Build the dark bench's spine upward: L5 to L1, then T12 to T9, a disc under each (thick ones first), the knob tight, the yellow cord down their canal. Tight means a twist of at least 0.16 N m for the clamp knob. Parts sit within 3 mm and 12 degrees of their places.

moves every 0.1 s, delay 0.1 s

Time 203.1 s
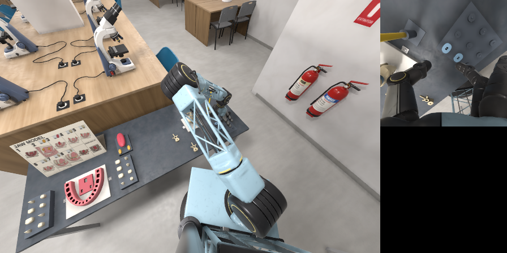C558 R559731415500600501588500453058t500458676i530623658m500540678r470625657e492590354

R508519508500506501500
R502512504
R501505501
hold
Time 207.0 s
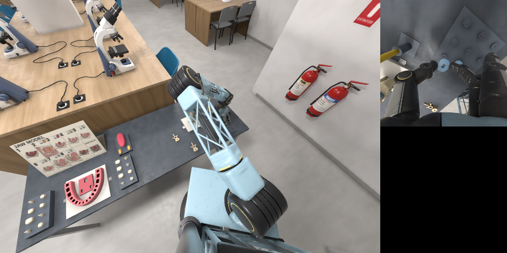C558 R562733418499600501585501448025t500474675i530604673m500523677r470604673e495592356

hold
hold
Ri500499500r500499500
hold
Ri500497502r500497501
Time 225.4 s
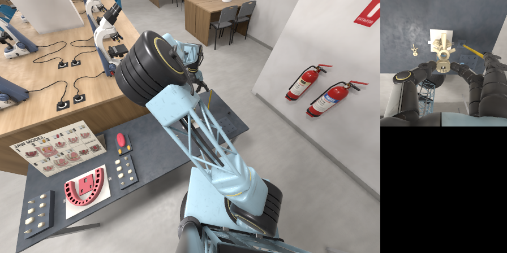C558 R505659420502600505587495548030t500471675i530600675m500525677r470601674e481548311

R501505500
R501511500
R500515500
R500516500
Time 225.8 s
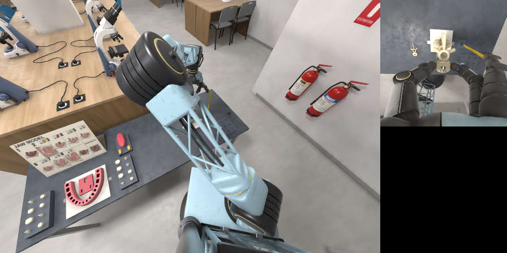C558 R505662420502600505587495548030t500471675i530600675m500525677r470601674e480549312

R500512500
R500507500
R500503500
hold
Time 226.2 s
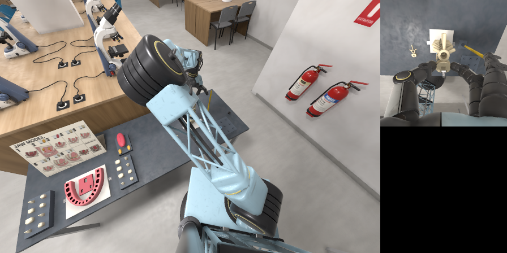C558 R505667420502600505587495548030t500471675i530600675m500525677r470601674e480550313

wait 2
Rt500507498m500491497
R500499500t500499500m500499500
Rm500501500
R501499500t500499500
Rt500499500m500501500
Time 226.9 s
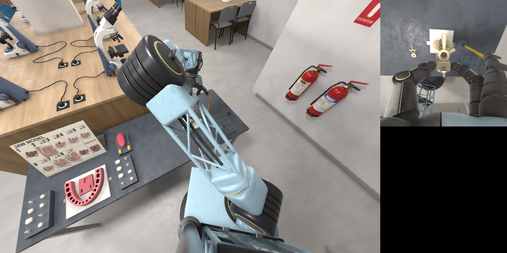C558 R505667420502600506587495548034t500470675i530600675m500527677r470601674e480550313

Rt500499500
Rt500495500i500502499m500505500r500502499
Rt500490500i500513492m500509500r500512492
Ri500519488m500510500r500517488
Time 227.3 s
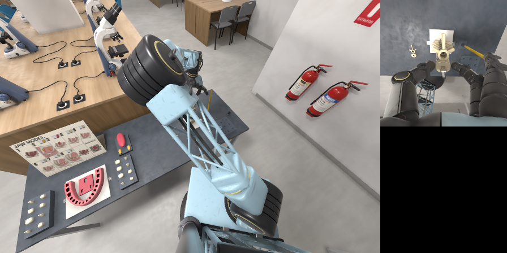C558 R505667420502600506587495548046t500464676i530606671m500533678r470607670e480550313

Ri500518488r500517488
Ri500511491r500513490
R500499500i500507494r500508494
R500492500r500504496
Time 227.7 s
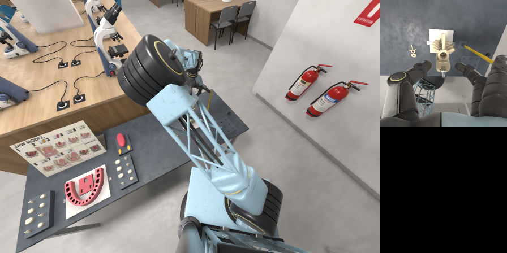C558 R505667420502600506587495548055t500459676i530618663m500538678r470622659e480550313

R501487498500499500500i500503497r500502498
R506489488500496500500i500505496r500502498
R513496478500493501500e507483485
R522506469500490501500i500505496
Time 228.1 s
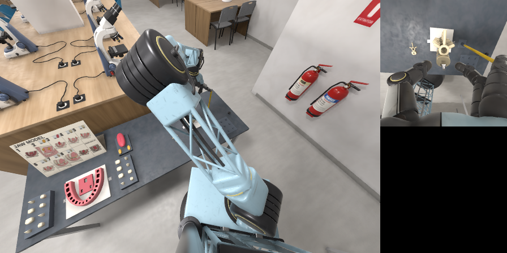C558 R509663414501600506583496555056t500459676i530621660m500538678r470622659e482545309

R528516464500487501500i500505496
R532524465500484501500i500503497
R534528469499483500500
R535533477499483500500i500502498e521495515
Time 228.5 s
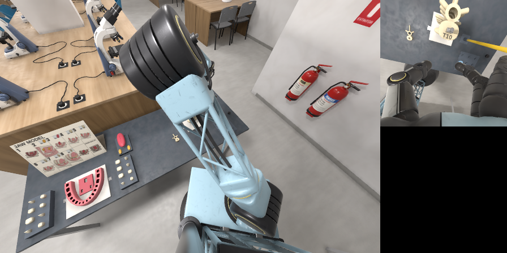C558 R523674399499600506568497574056t500459676i530622659m500538678r470623659e492536307

R535537483498483500500
R535539491498483500500
R534540498499483500500
R534541504499484499500e520518540
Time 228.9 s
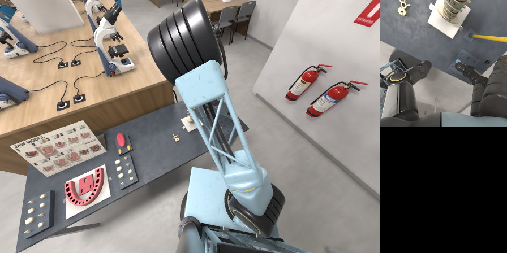C558 R538692396497600503546499589056t500459676i530623659m500538678r470623659e502539320

R533542507499484499500e520522541
R532543508499483500500e523524541
R531543508499483500500
R530542508500483499500
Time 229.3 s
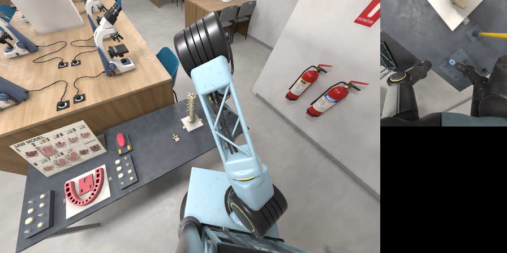C558 R551710400498600500522500598056t500459676i530623659m500538678r470623659e511549338

R530542509500483499500
R531543508500483499500
R531543508500483499500e530529532
R525537507500486499500e525526526
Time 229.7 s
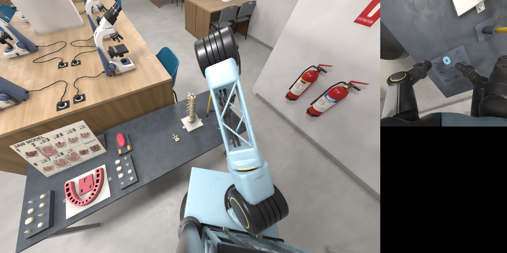C558 R564729403500600498496502600056t500459676i530623659m500538678r470623659e523562354

R518530506501489499500e520521520
R510520504501493500500
R504512501
hold
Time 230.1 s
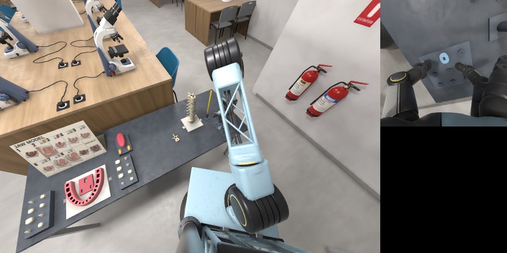C558 R568738405500600499488501599056t500459676i530623659m500538678r470623659e530569360

R500501500
hold
hold
hold
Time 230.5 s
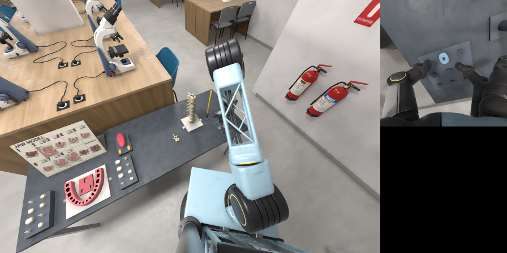C558 R568738405500600499488501599056t500459676i530623659m500538678r470623659e530569360

R500504499500499500500t500501500i500502498m500499500r500502498
R500509500t500505500m500496500
R500513500
R500516500m500496500
R501516500t500504500m500496500
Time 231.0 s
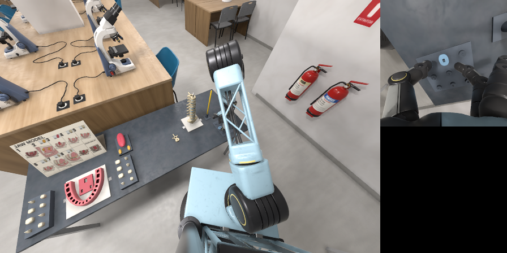C558 R568742405500600499487501599049t500463676i530622659m500535678r470622660e532573363

R501515500t500501500m500498500
R500511500t500506499i500500499m500492498r500501499
R499506501t500502500i500503497m500499500r500503497
Rt500504499i500502498m500495499r500502498
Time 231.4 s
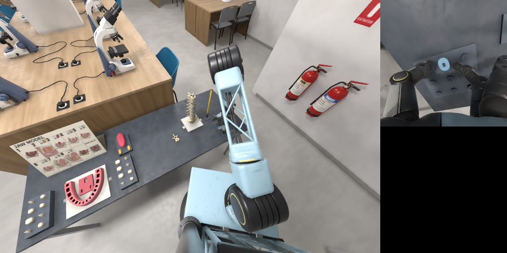C558 R568748405500600499487501599039t500467675i530620661m500529677r470621660e533577365

R500501500t500500501i500505495m500502502r500504496
Rt500503500i500504497m500496500r500503497
Rt500499501i500505496m500502501r500505496
Rr500503497
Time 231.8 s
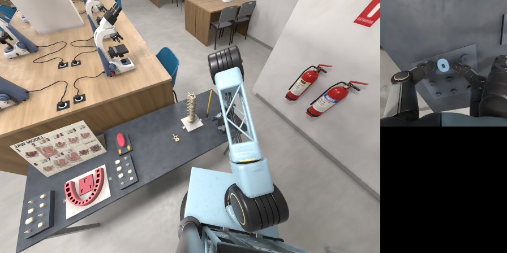C558 R568748405500600499487501599036t500468676i530623659m500528678r470621660e533577365

Rr500504496
Rt500499500r500502498
Ri500502498m500502500
Rt500502500m500499500
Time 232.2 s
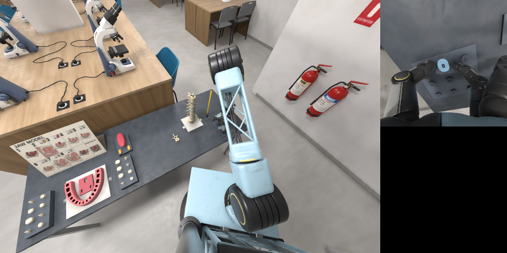C558 R568748405500600499487501599040t500467676i530623659m500530678r470625657e533577365

R501500500t500506500m500495500
Rt500509500i500502498m500491500
Rt500511500m500489500
Rt500502499i500502498m500497499r500499501
Rt500506498i500499500m500491497r500495504
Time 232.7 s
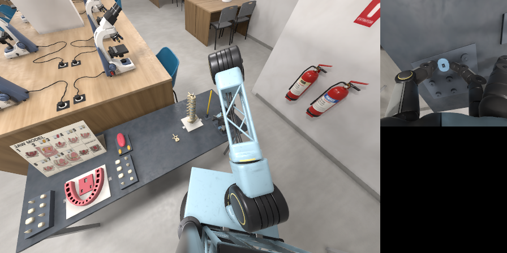C558 R568748405500600499487501599027t500474676i530622659m500524678r470625657e534577365

Rt500510496i500496504m500483493r500493506
R500497500t500513496i500493506m500481493r500493506
R500492500t500514495i500493505m500481493r500492506e494495496
R500484500i500493505r500492506
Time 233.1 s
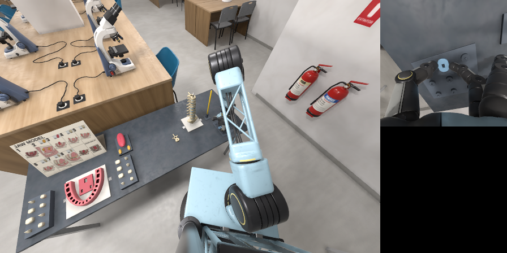C558 R568747405500600499487501599024t500475676i530615665m500522677r470617663e533576364

R500477500i500494505r500492506
R501473500i500492505r500492505
R500475499i500494504m500481493r500492505
R500481500i500499501r500492505
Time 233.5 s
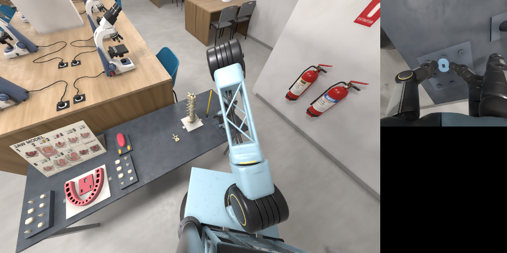C558 R568735405500600499487501599023t500476675i530603674m500522677r470606671e531568360

R500489501500500499500r500492505
R500495500
hold
hold
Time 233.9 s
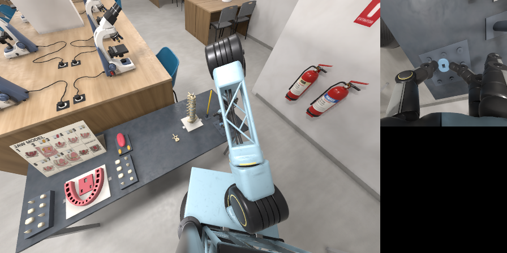C558 R568733405501600499487501599023t500476675i530606671m500522677r470599675e529566358

hold
hold
R496490497
R491478494e488483486
R487466489e484474478
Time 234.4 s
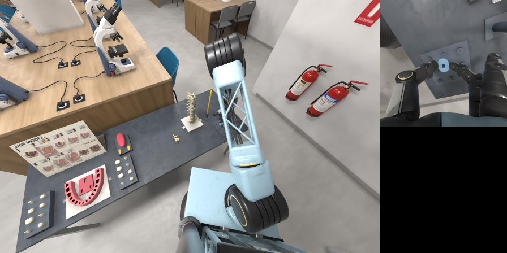C558 R567728404501600499487501599023t500476675i530607671m500522677r470599675e527562355

R484460486e483469472
R482455485e482466466
R479452484e480465462
R476451485e479467460
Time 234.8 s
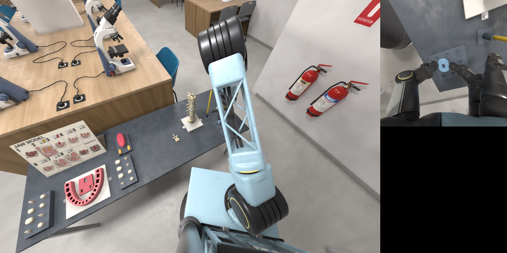C558 R559709397501600500487500599023t500476675i530607671m500522677r470599675e520547341

R475451487499499500500e480469459
R474452490e483472458
R473452493e485475459
R472452498e486479462
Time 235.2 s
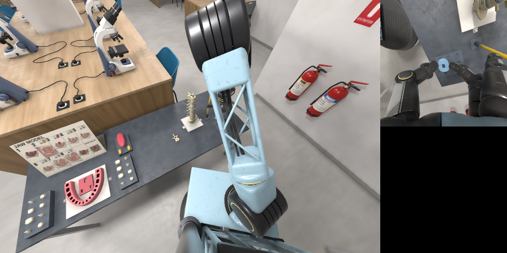C558 R546686393500600500486500599023t500476675i530607671m500522677r470599675e514534322

R470452504e488482466
R469454510e490487471
R468456515e491492478
R468461522499499500500e490497487
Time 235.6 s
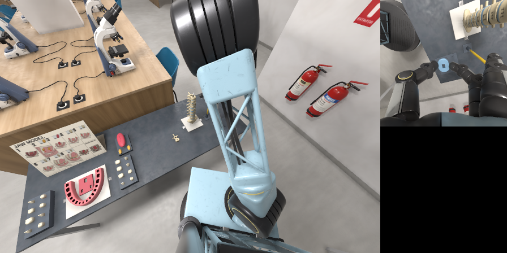C558 R535668396500600500486500599023t500476675i530607671m500522677r470599675e510527309

R467466529e489503497
R466472534500498501500e488508505
R465476537500497501500
R463483536500496500500
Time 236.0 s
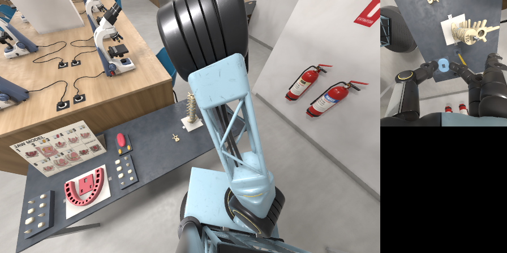C558 R518654412500600500483500599023t500476675i530607671m500522677r470599675e505530310

R463491531500495500500
R470499520500495501500
R480503509501497501500
R489505502501498501500
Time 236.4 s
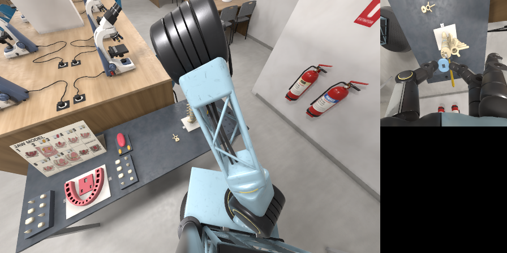C558 R506654419500600499477501597023t500476675i530607671m500522677r470599675e500536315

R493503500
hold
hold
hold
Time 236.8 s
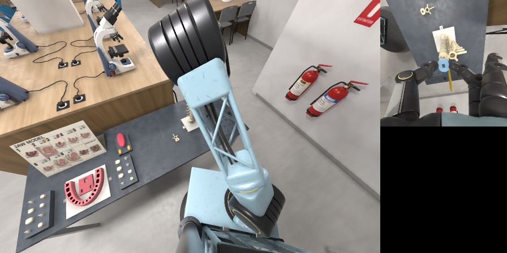C558 R505655419500600500476500597023t500476675i530607671m500522677r470599675e500536315

hold
hold
R500500500500499500500
R500501500
R500502500
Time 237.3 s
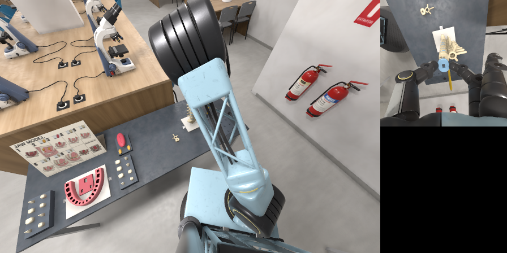C558 R505655419500600500475500597023t500476675i530607671m500522677r470599675e500536315

R500503500e495504501
R500505500e495505502
R499508500
R501509500
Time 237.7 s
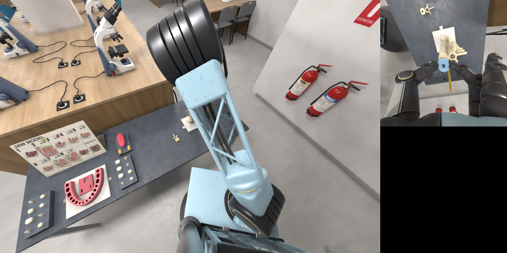C558 R505657419500600500475500597023t500476675i530607671m500522677r470599675e499537315

R501508500
R500509500
R500509500
R501506500
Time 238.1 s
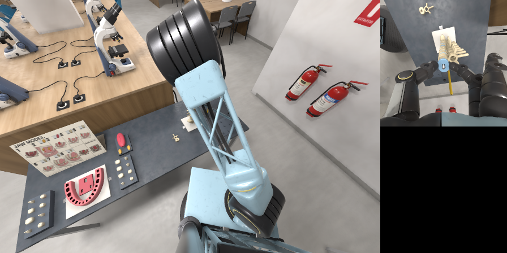C558 R505661419500600500475500597023t500476675i530607671m500522677r470599675e498538317

R501503500
hold
hold
hold
R500503500
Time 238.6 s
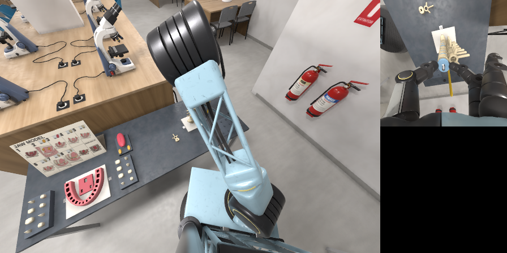C558 R505662419500600500475500597023t500476675i530607671m500522677r470599675e498539317

R500507500
R500507500499500500500
R500505499
hold
